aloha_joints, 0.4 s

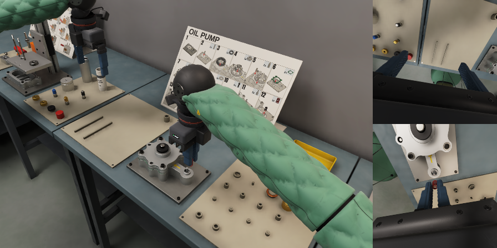R joints 88 37 -78 116 -87 101 -11, 664 -67 882, 0 -1 -100, 100 0 0, 11. L joints 99 62 -80 110 100 -105 50, 699 361 981, -1 0 -100, 0 -100 0, 110. Torso joints 456. Base. Camera 252 -380 1388, 62 50 -61, 64 -77 3
[1.737, 1.080, -1.403, 1.921, 1.751, -1.838, 0.874, 1.00, 1.541, 0.651, -1.354, 2.021, -1.515, 1.761, -0.197, 0.10, 0.456, 0.000, 0.000, 0.000]

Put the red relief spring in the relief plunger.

[1.737, 1.079, -1.403, 1.921, 1.751, -1.838, 0.874, 1.00, 1.528, 0.631, -1.363, 2.011, -1.534, 1.749, -0.189, 0.09, 0.456, 0.000, 0.000, 0.000]
